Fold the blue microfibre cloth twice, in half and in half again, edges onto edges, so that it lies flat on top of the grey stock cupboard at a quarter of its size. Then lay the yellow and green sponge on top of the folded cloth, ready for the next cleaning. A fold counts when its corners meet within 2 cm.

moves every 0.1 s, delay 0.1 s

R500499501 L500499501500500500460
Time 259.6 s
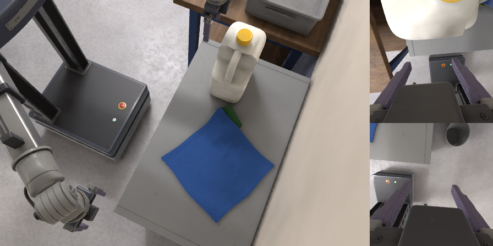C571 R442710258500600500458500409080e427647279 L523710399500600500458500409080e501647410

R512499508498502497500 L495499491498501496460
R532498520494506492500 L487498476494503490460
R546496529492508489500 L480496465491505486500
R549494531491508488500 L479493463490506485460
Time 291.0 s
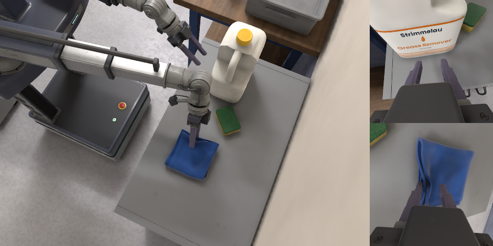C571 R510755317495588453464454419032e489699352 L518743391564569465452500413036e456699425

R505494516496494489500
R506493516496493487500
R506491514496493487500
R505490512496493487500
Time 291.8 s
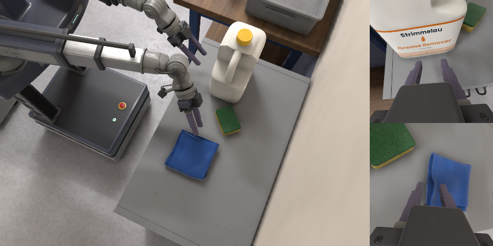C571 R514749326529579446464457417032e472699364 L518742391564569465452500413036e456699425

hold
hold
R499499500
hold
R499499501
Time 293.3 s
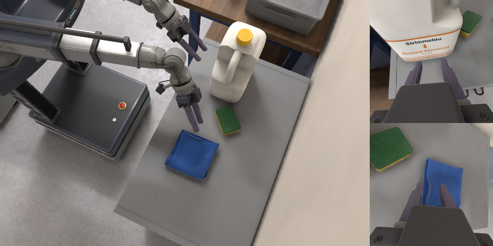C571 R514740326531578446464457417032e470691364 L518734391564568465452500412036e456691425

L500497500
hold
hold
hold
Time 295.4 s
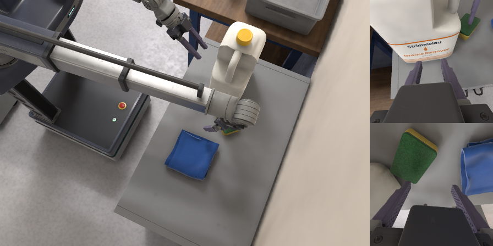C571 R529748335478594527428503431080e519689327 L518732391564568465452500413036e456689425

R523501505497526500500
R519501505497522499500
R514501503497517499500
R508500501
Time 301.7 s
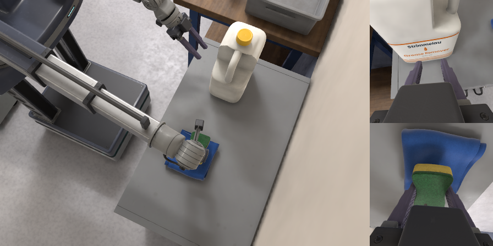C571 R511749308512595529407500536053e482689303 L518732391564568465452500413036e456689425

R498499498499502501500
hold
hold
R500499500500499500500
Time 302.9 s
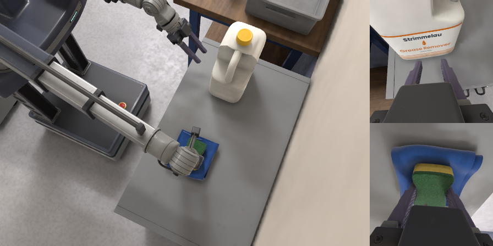C571 R509756306512595528408500540053e480696302 L518739391564569465452500413036e456696425

hold
R500499500500500500523
hold
hold
hold
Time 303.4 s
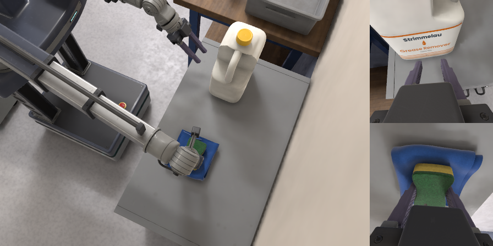C571 R509755306512595528408500540056e480696302 L518739391564569465452500413036e456696425

hold
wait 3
L500498500
R499494501e499495500 L500494500e500495500
R499486501e499488500 L500487501e500488500
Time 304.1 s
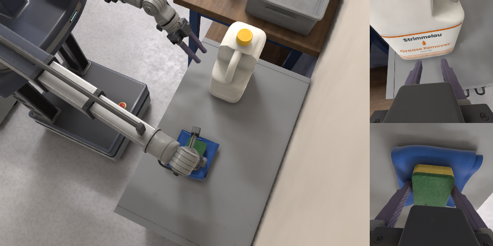C571 R509755306512595528408500540076e480696302 L518739391564568465452500413036e456696425

R500478500e499480499 L500478501e499480500
R500472500e499477498 L499472501e498477501
R500469500e498476497 L499469500e497476501
R499468501e498477497 L499469500e497477501
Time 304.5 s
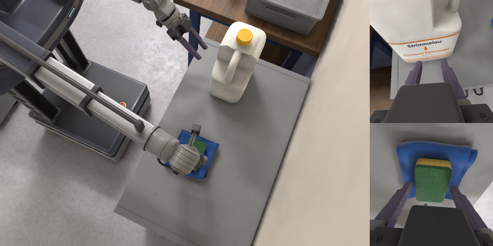C571 R509748306512595529408500540076e480689302 L518731391564568465452500412036e456689425

R500469500e498477498 L500471500e499477501
R500470500e499477500 L500472500e500477500
R500471500e499477500 L500473500e500477500
R499471501e499477501 L500473501e500477500
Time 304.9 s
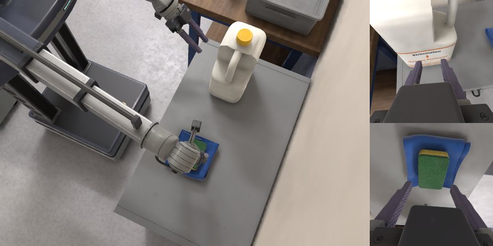C571 R509738306513595530408500540076e480679301 L518721391565567464452500413036e455679426

R499473501e499477502 L500476501e501477500
R500479501e500479503 L499481501e502479499
hold
L500497500
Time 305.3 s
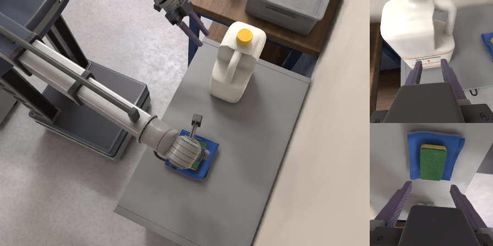C571 R508728306512595529408500540076e480669302 L518712391564568465452500412036e456669425

hold
L500499500
hold
R499498500
hold
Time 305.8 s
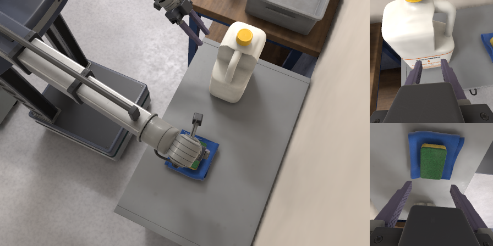C571 R509728306512595528408500540076e480668302 L518711391564568465452500413036e456668425

hold
hold
hold
hold
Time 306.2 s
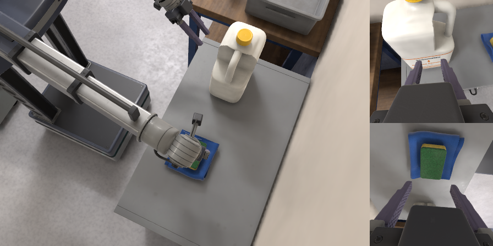C571 R509728306512595528408500540076e480668302 L518711391564569465452500413036e456668425

hold
hold
hold
hold
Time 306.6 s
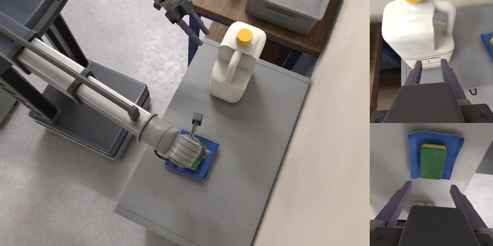C571 R509728306512595528408500540076e480668302 L518711391564569465452500413036e456668425

done
